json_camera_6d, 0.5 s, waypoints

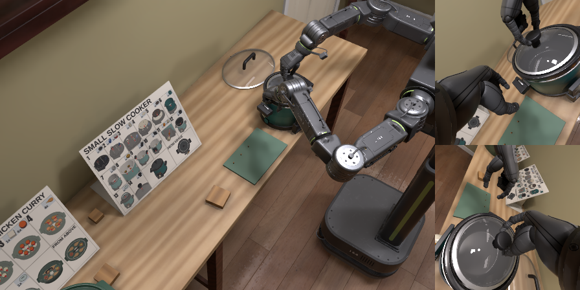R 275 -260 1682, 1 59 80, -91 34 -24, 14, tips 0 20 105, 26 56 105, 5 37 58, -9 35 52, -18 34 46. L 211 -147 1612, 1 60 80, 49 70 -53, 22, tips 13 -15 105, 13 -63 105, 5 -36 62, -8 -34 55, -18 -33 50. Base. Camera 1399, 0 -60 -80
{"right": {"position": [0.275, -0.260, 1.682], "rotation": [0.419, 0.729, -0.541, -0.908, 0.340, -0.245], "gripper": 0.014, "thumb": [0.000, 0.020, 0.105], "index": [0.026, 0.056, 0.105], "middle": [0.005, 0.037, 0.058], "ring": [-0.009, 0.035, 0.052], "little": [-0.018, 0.034, 0.046]}, "left": {"position": [0.211, -0.147, 1.612], "rotation": [0.873, -0.397, 0.285, 0.488, 0.697, -0.526], "gripper": 0.022, "thumb": [0.013, -0.015, 0.105], "index": [0.013, -0.063, 0.105], "middle": [0.005, -0.036, 0.062], "ring": [-0.008, -0.034, 0.055], "little": [-0.018, -0.033, 0.050]}, "base": [0.000, 0.000, 0.000]}

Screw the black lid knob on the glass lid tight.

{"right": {"position": [0.275, -0.259, 1.682], "rotation": [0.419, 0.729, -0.541, -0.908, 0.340, -0.245], "gripper": 0.004, "thumb": [0.016, 0.035, 0.101], "index": [0.015, 0.043, 0.101], "middle": [0.005, 0.037, 0.057], "ring": [-0.009, 0.035, 0.052], "little": [-0.018, 0.034, 0.046]}, "left": {"position": [0.211, -0.147, 1.612], "rotation": [0.873, -0.396, 0.286, 0.488, 0.696, -0.526], "gripper": 0.022, "thumb": [0.012, -0.015, 0.105], "index": [0.013, -0.063, 0.105], "middle": [0.005, -0.037, 0.063], "ring": [-0.008, -0.034, 0.055], "little": [-0.018, -0.033, 0.050]}, "base": [0.000, 0.000, 0.000]}
